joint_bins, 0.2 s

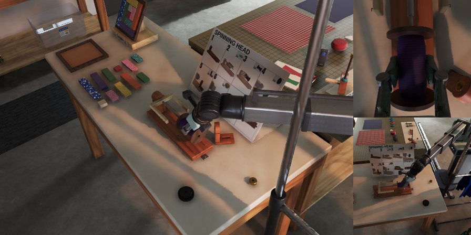R joints -42 89 163 152 -22 -67 46, 741 520 95, 51 0 -86, 1 -100 0, 40. Torso joints 655. Camera 8 1016 1011, 62 -37 -70, -57 -82 -7

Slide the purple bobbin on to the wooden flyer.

129 128 130 130 128 128 127 82 128
